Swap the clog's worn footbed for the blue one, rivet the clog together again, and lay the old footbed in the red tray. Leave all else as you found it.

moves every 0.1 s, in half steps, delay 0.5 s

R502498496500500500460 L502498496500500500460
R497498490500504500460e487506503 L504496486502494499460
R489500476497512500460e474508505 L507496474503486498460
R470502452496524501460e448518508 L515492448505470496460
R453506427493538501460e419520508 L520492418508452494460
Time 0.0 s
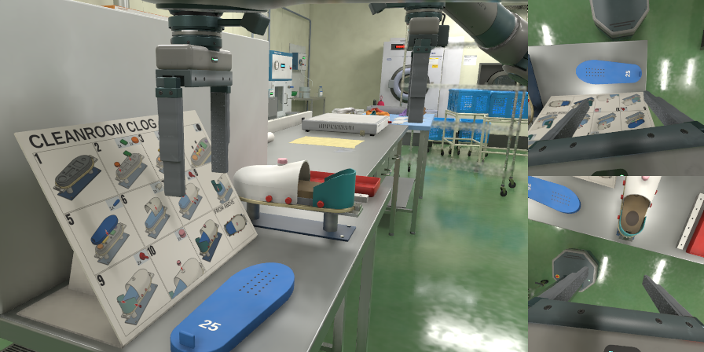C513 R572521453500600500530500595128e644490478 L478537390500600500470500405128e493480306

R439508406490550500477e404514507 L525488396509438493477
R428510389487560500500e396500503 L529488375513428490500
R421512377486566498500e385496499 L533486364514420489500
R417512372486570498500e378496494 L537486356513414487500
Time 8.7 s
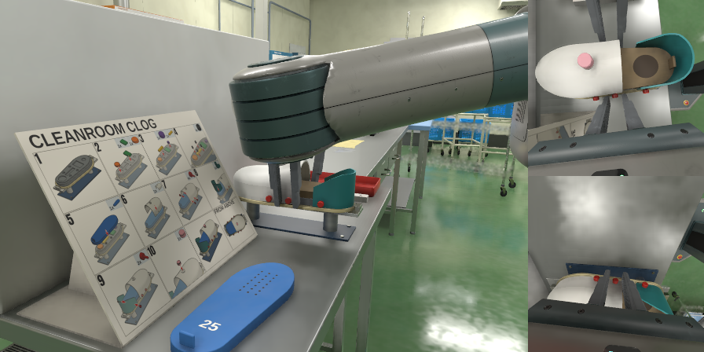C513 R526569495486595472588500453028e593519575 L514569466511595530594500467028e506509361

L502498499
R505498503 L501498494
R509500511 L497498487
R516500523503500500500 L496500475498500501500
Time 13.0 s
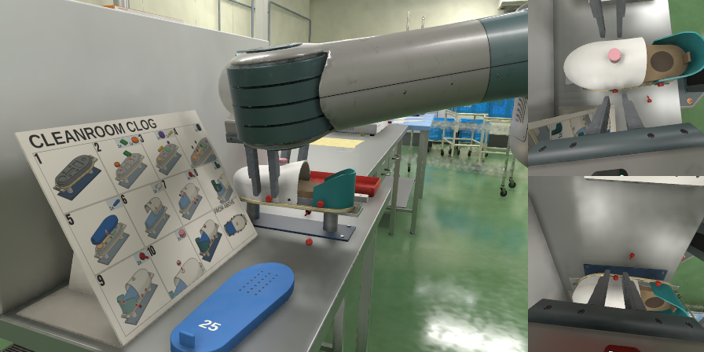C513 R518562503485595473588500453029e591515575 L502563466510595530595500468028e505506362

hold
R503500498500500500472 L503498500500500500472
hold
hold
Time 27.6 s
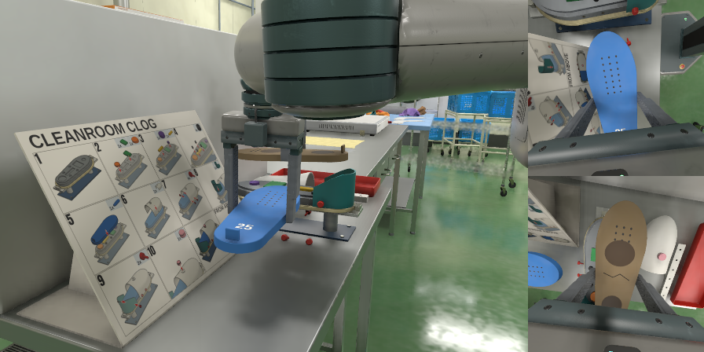C513 R521548499505600498540500592093e576492565 L501558430500600506597502477094e509494345

R560510634500502500500 L520474629493404498500
R559512637500502500500 L511494621495406497500
R564516646502500503500e617504555 L507516599497418500500
R568522650505498506500e624500550 L507532573500436500500
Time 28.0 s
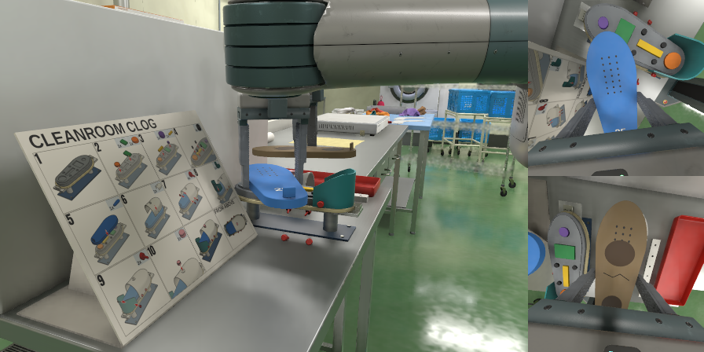C513 R531550523506600497541500591093e594493581 L506551454502600500594498533094e502490373

R563522631506496508500 L507530541501460502500
R554520600506496508500
R530510558505498506500 L502504499
L501500494
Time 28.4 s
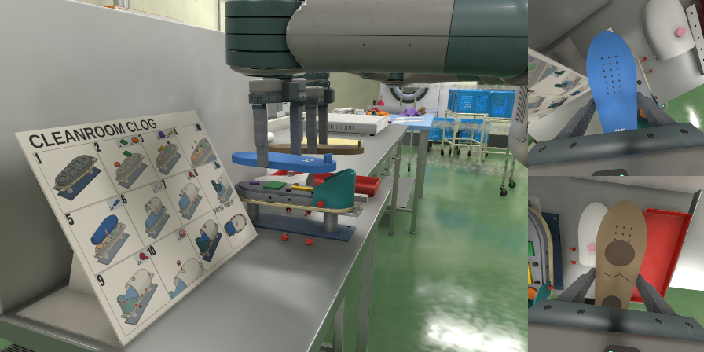C513 R542553548505600497542501591093e615494593 L510547477506600496560500580094e502488397

hold
L500500497499500498500
hold
hold
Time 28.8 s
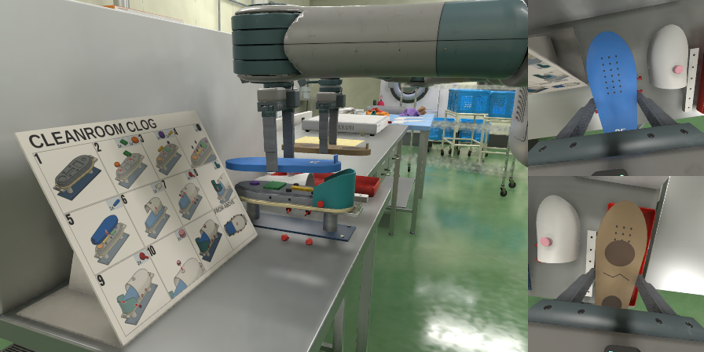C513 R553557570501600499540500592093e633495599 L511552485506600497540500592094e502490401

hold
hold
R501496494 L501496494
hold
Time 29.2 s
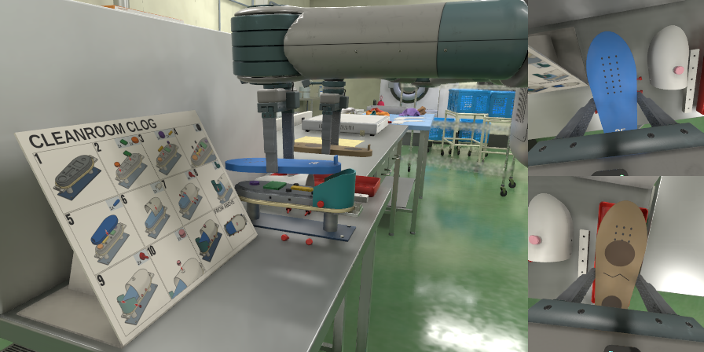C513 R553558572500600500540500591093e634495599 L511552485506600497540500592094e502490402

R501496494 L501496494
hold
hold
hold
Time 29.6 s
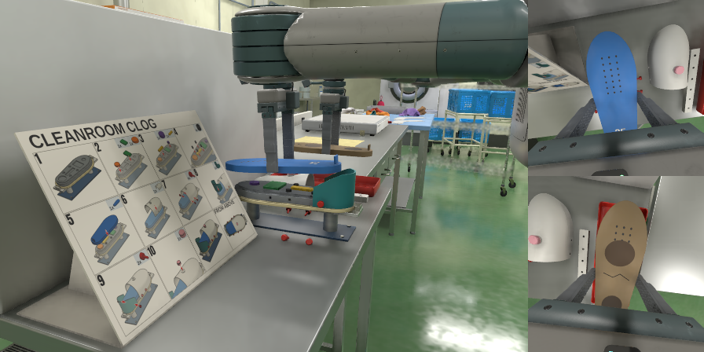C513 R553558572500600500540500591093e634495599 L511552485507600497540500592094e502490402

L506506495
L512514493
L520524490500498500500
L523530487
L521530488
L518526491
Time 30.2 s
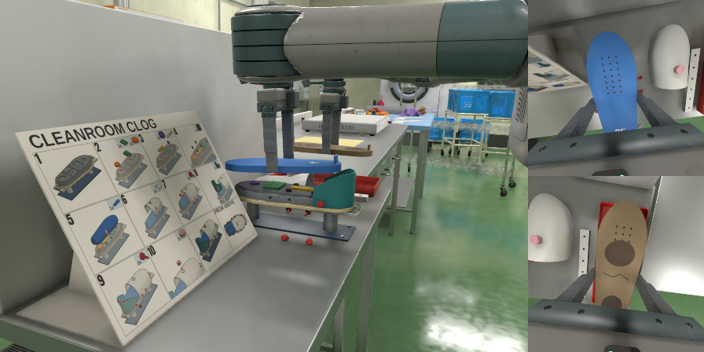C513 R553557571500600500540500591093e634495599 L511552484507600497540500592094e502490401

L511522494
L506522495
L506516495
L508508494
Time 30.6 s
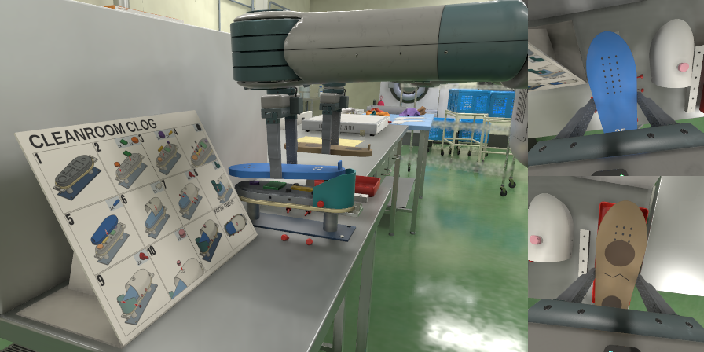C513 R553557571500600500540500591093e634495599 L514557483506600497539500592094e502494400

L512500493
L514500492
L512502493
L508506494501500502500
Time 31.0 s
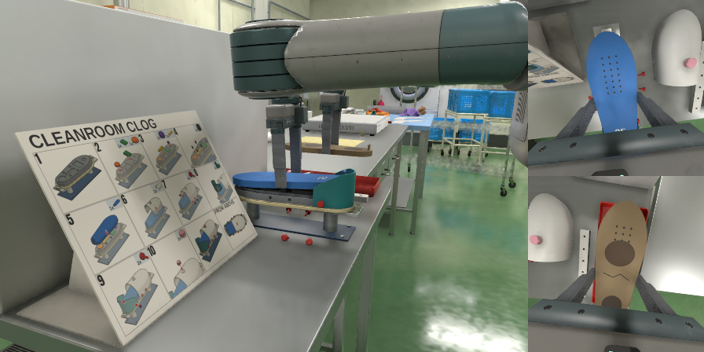C513 R553557571500600500540500591093e634495599 L516561482507600497539500592094e502496399

L508508494504500505500
L508510494503500508500
L508510494502500506500
L506506495501500504500
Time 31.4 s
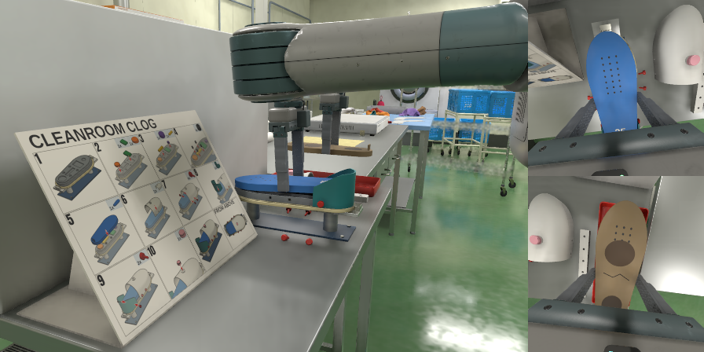C513 R553557572500600500540500591093e634495599 L517562482506600497539500592094e502497399

L505504496
L500502497
L499502498
hold
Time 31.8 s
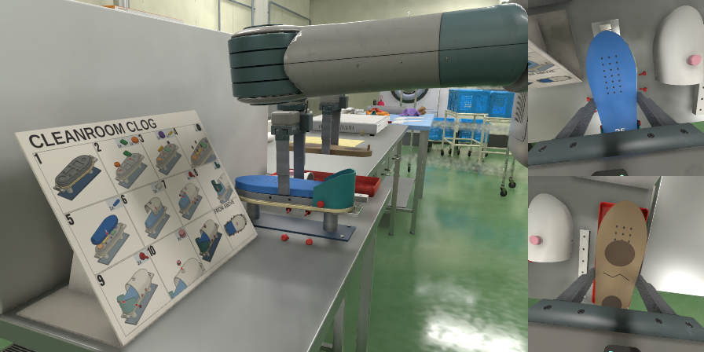C513 R553557572500600500540500591093e634495599 L517564482502600500539500592094e502497398

hold
hold
L499502498500500500518
hold
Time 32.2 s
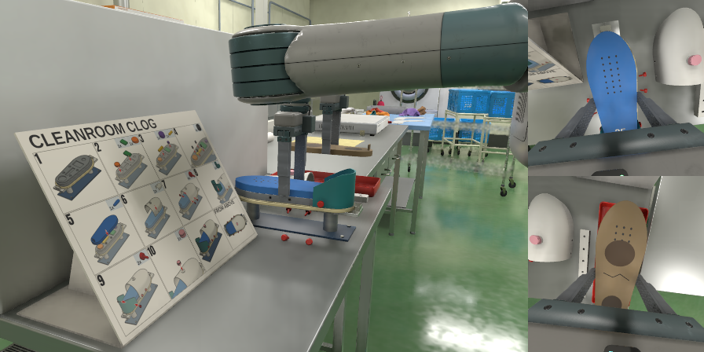C513 R553557571500600500540500591093e634495599 L517564482500600500539500592094e502497398

hold
hold
L502484496500500500516
L502464496
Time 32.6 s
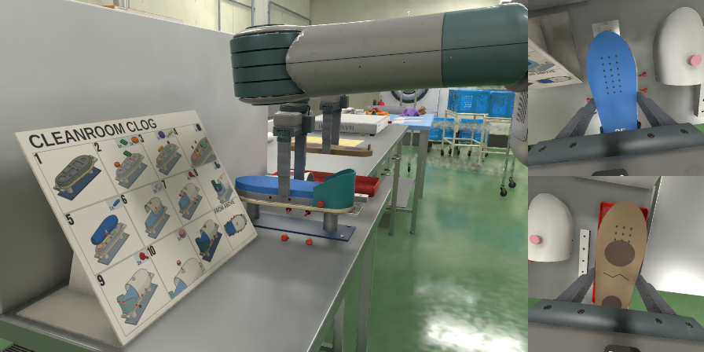C513 R553557571500600500540500591093e634495599 L517564482500600500539500592099e502497398

L502446506500510500500
L504438525500528503500
L505446542498550504500
L504462550498564504500
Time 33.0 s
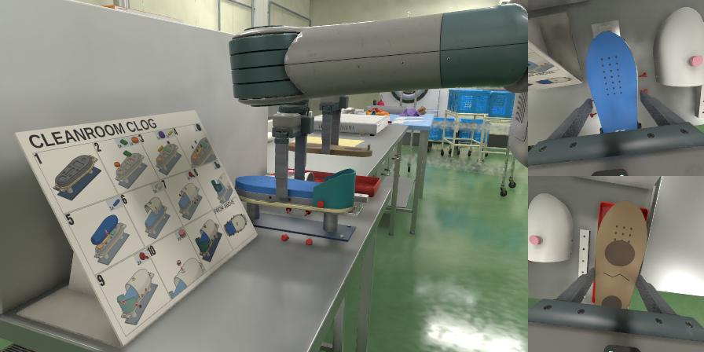C513 R553557571500600500540500591093e634495599 L517564482500600500539500592128e502497398

L498482550497574502500
L496500547500582500500
L495510545500590497500
L495514545500594497500
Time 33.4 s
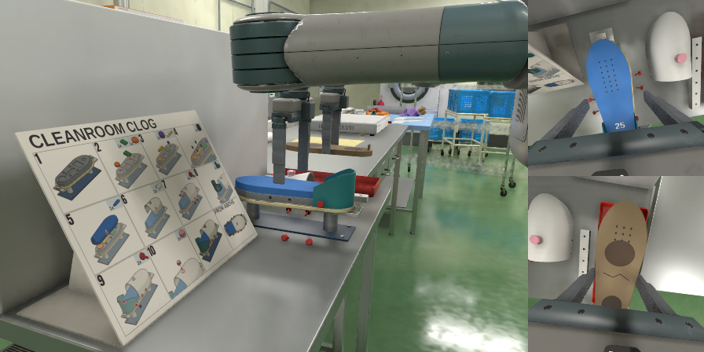C513 R553557571500600500540500591093e634495599 L517555486499600500553501585128e503491402

L493514546500594497500
L494516548500594497500
L493516546502594496500
L493514546502596496500
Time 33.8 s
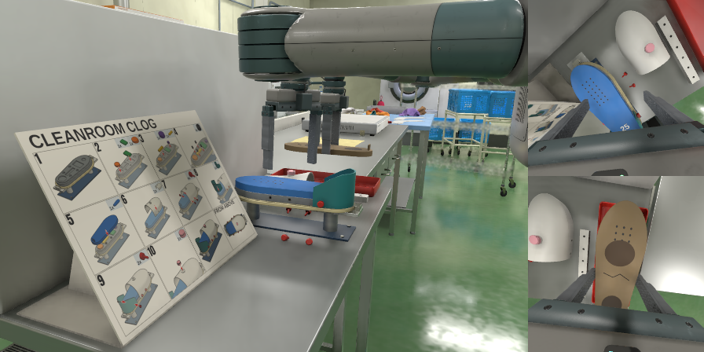C513 R553557572500600500540500591093e634495599 L516553495499600499587502550128e504490411

L493514546502596496500
L493514546502596499500
L494514548502594499500
L495514545502594499500
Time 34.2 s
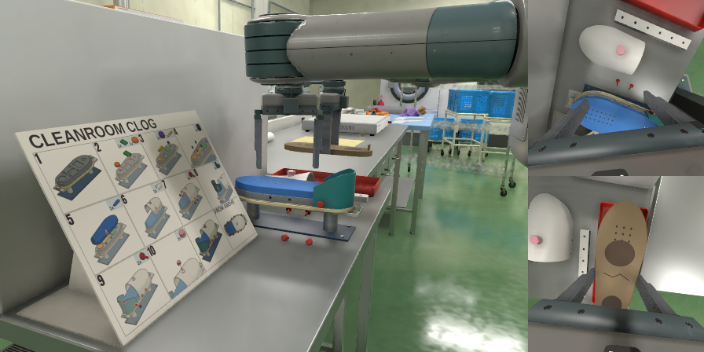C513 R553557572500600500540500591093e634495599 L515557504501600499600499493128e507491420

L496514547502594499500
L497514545503596500500
L497512548504596502500
L497512548504594502500
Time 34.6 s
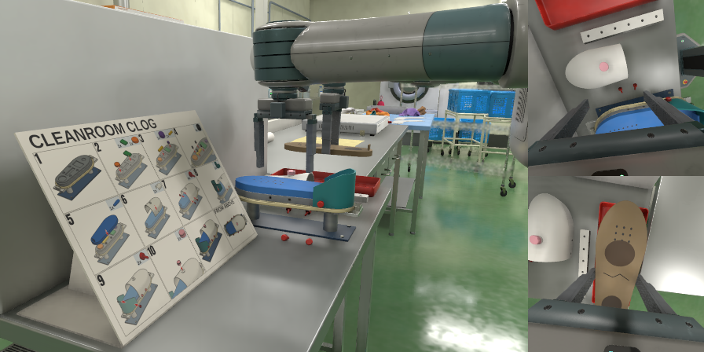C513 R553557571500600500540500591093e634495599 L514559512502600498579497438128e510492428

L497514548504594502500
L499518547504592502500
L501526540504580502500
L501536530504558502500
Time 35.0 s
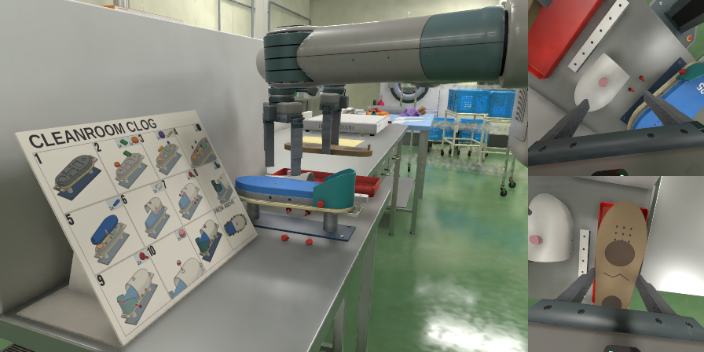C513 R553557571500600500540500591093e633495599 L513562521502600498530497405128e515493437

L500534516501534502500
L501520504501516502500
hold
hold
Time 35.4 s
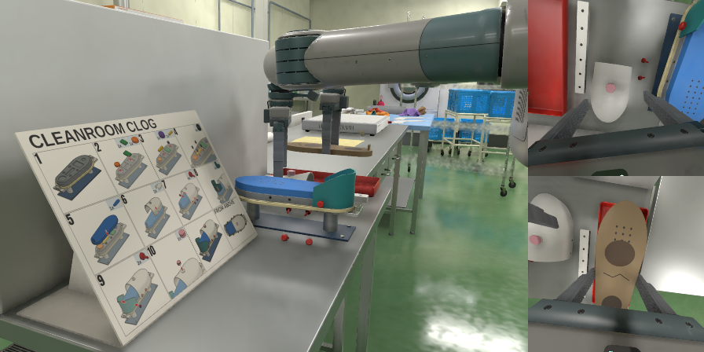C513 R553557572500600500540500591093e633495599 L513566530501600499475499403128e520495445

hold
L502508499
L502520499
L502542499
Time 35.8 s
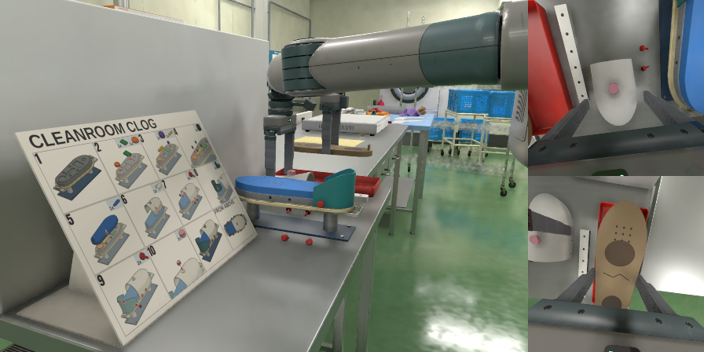C513 R553557571500600500540500591093e633495599 L513571533500600500460500408128e522497448

L500556497
L502558496
L503546498
L503524498
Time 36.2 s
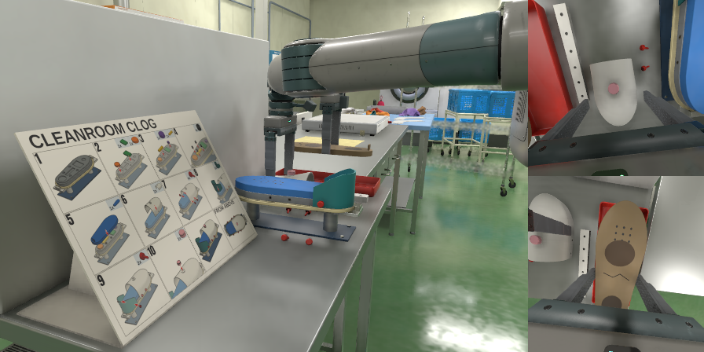C513 R553557571500600500540500591093e633495599 L513572533500600500460500408128e522498448

L503510498501500502460
L502500496501500502460
L502498496500500500460
L500498497500500500490
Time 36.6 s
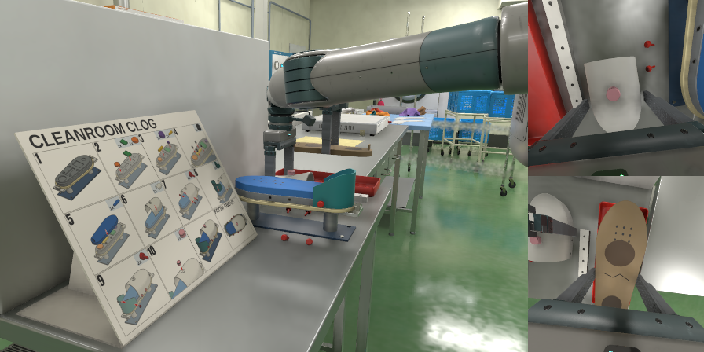C513 R553557572500600500540500591093e633495599 L513582533500600500460500408128e524504448

L502496499500500500490
L500482497500500500490
L501464494
L499442483499500498500
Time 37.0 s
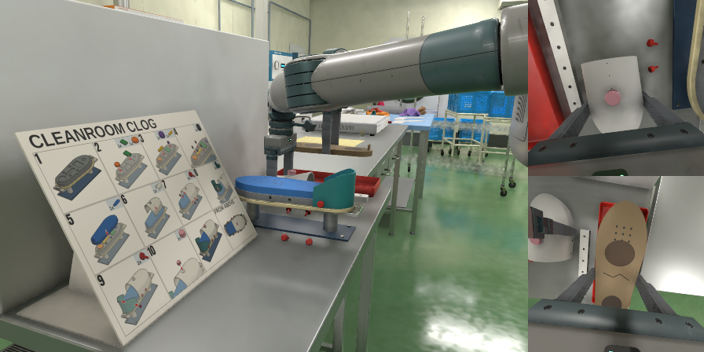C513 R553557571500600500540500591093e633495599 L513584533500600500460500408110e524504448

L498426468496500498500
L494402451492498496500
L494388434488496494500
L489388415488496491500
L484404398490498490500
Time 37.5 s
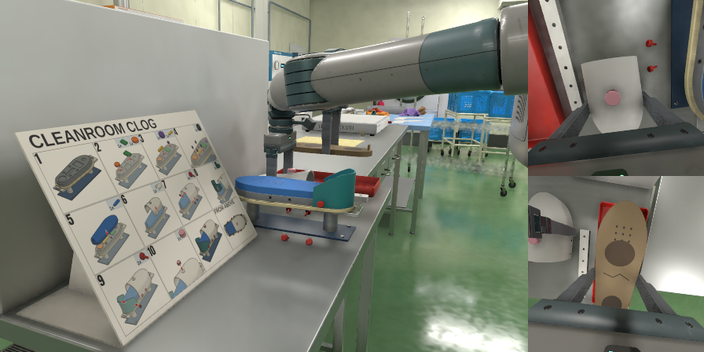C513 R553557572500600500540500591093e633495599 L513580533500600500460500408110e523502448

L473430379496500488500
L468454365499502486500
L465474362500502484500
L468488375502502486500
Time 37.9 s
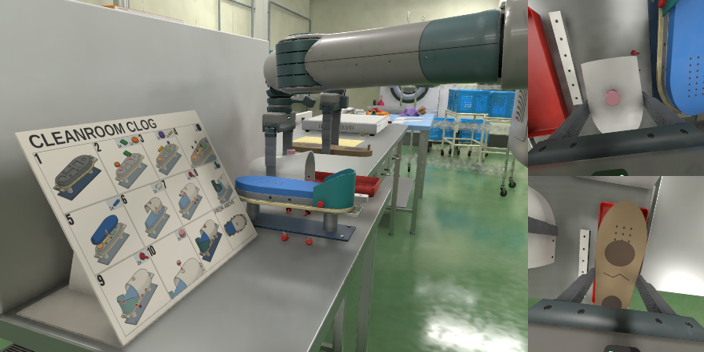C513 R553557571500600500540500591093e633495599 L511563524501600495462496408110e517491440

L478498410501502489500
L489504447
L497506477
hold
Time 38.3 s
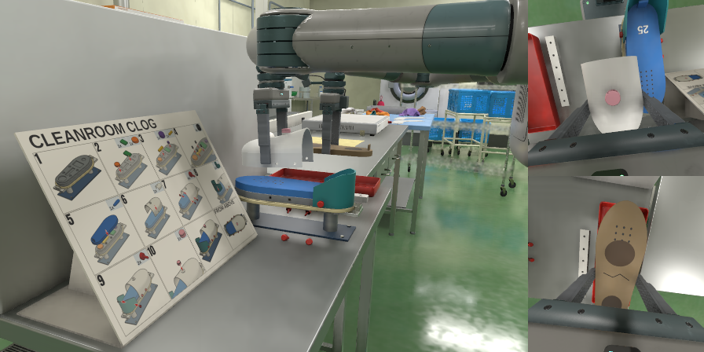C513 R553557571500600500540500591093e633495599 L506552503508599493461497408110e507487419

hold
hold
hold
hold
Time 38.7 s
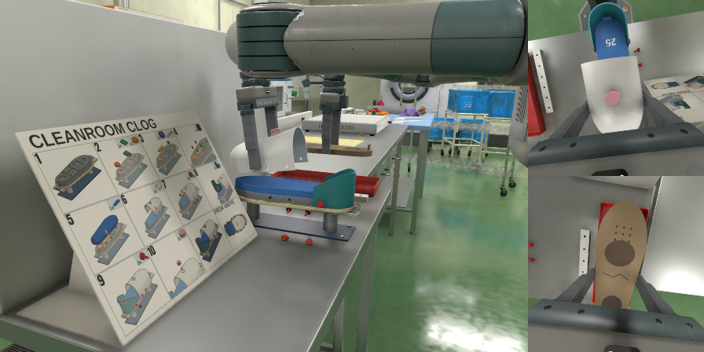C513 R553557571500600500540500591093e634495599 L502551489514599494460500408110e504489408

L500504497500498500500
L499512496
L499524496
L499532496
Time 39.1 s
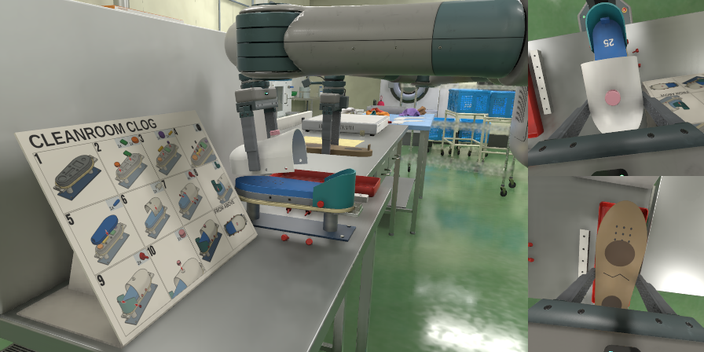C513 R553557572500600500540500591093e634495599 L502552488514599493460500408110e504489408

L500540497
L502542496
L502532496
L505520496
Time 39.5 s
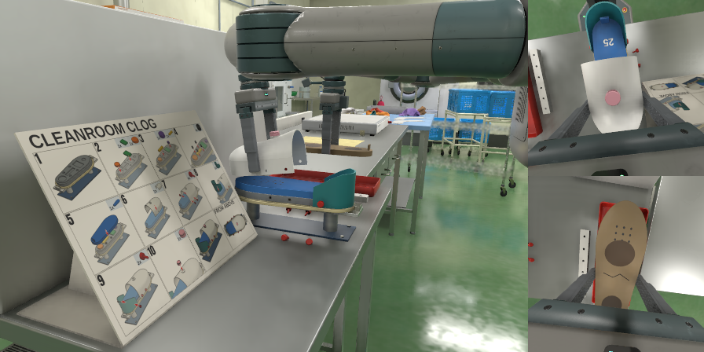C513 R553557571500600500540500591093e634495599 L502553488514599493461499408110e504490408

L508510494502500503500
L514508492502500506500
L514508492505500509500
L511510491503500510500
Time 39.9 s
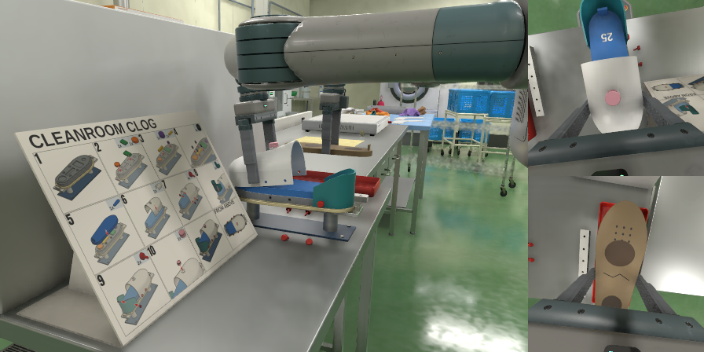C513 R553557571500600500540500591093e634495599 L502561488514599493461500408110e504494407

L507512492506500513500
L505512493506500513500
L505512493504500512500
L503508495502500509500
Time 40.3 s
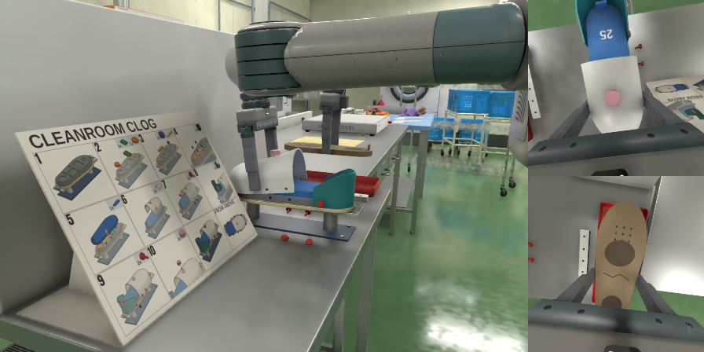C513 R553557571500600500540500591093e634495599 L503563488512599495461500408111e503495405

L501506494
L498502497
hold
hold
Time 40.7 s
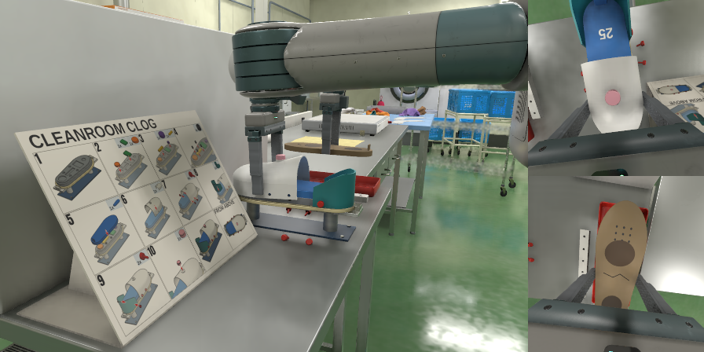C513 R553557572500600500540500591093e634495599 L504565487503600499461501408111e503496402

hold
L498498497500500503518
hold
hold
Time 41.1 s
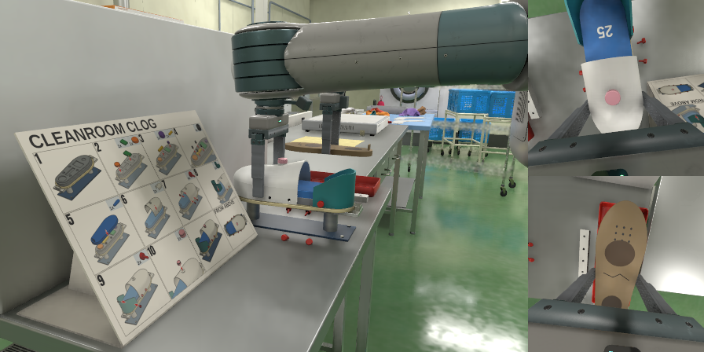C513 R553557572500600500540500591093e634495599 L504566487500600500461500408110e503496402

hold
L502490499
L502476499
L502452499502496499500
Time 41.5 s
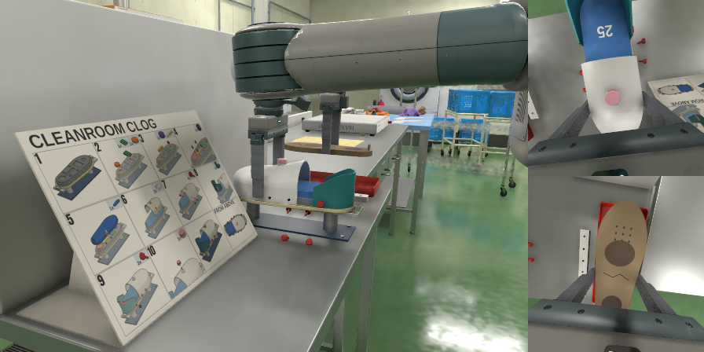C513 R553557571500600500540500591093e634495599 L503567487500600500461500408126e503496402

L503428500502492499500
L509416508500476500500
L519420518499452498500
L526426530499430498500
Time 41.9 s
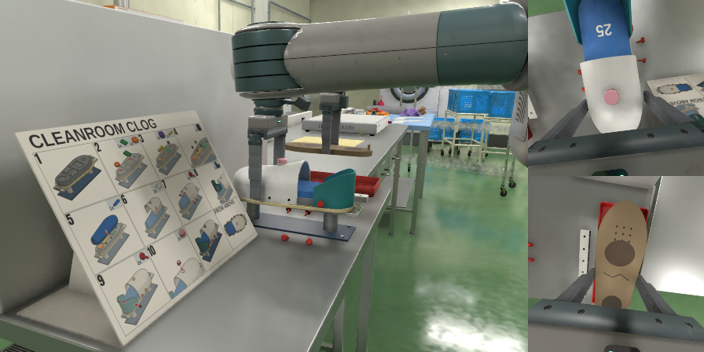C513 R553557571500600500540500591093e634495599 L503566487500600499461499408128e503495402

L530432538500414497500
L536444546499404498460
L547460560499394498460
L551492564497396500460
